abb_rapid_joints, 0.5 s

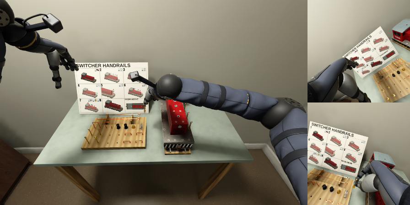R joints 83 26 -79 107 -135 76 -83, 570 25 999, 10 40 -91, 99 -12 6, 0, tips 15 41 125, 17 55 126, 6 43 67, -10 41 60, -22 41 54. L joints 74 43 -27 105 57 -115 33, 539 288 1153, 0 0 -100, -100 0 0, 96, tips 15 12 123, 21 -106 124, 4 -106 125, -13 -107 122, -28 -104 102. Torso joints 653. Base. Camera 135 -2 1373, 76 -2 -65, -2 -100 0
T_ROB_R: MoveAbsJ [82.5,25.9,-79.3,107.2,-134.7,76.2,-83.3], vmax, fine, tool0;
T_ROB_R: g_MoveTo 0.0;
T_ROB_R: Set_thumb [15.4,41.1,124.8];
T_ROB_R: Set_index [16.6,54.6,125.7];
T_ROB_R: Set_middle [6.3,43.5,67.2];
T_ROB_R: Set_ring [-9.8,41.1,60.2];
T_ROB_R: Set_little [-21.6,40.5,54.4];
T_ROB_L: MoveAbsJ [73.6,43.4,-26.8,105.2,57.4,-115.3,33.4], vmax, fine, tool0;
T_ROB_L: g_MoveTo 96.0;
T_ROB_L: Set_thumb [15.0,12.0,123.1];
T_ROB_L: Set_index [21.1,-105.7,124.2];
T_ROB_L: Set_middle [4.0,-106.2,125.3];
T_ROB_L: Set_ring [-12.6,-106.9,121.5];
T_ROB_L: Set_little [-28.2,-104.4,102.2];
Set_torso [653.1];
Set_base [0.0,0.0,0.0];

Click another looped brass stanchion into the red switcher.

T_ROB_R: MoveAbsJ [84.9,35.3,-75.9,105.2,-126.5,71.6,-94.1], vmax, fine, tool0;
T_ROB_R: Set_thumb [16.4,48.1,122.8];
T_ROB_R: Set_index [16.7,47.5,123.7];
T_ROB_R: Set_middle [6.3,43.4,67.0];
T_ROB_R: Set_ring [-9.8,42.1,59.2];
T_ROB_R: Set_little [-21.4,40.5,54.3];
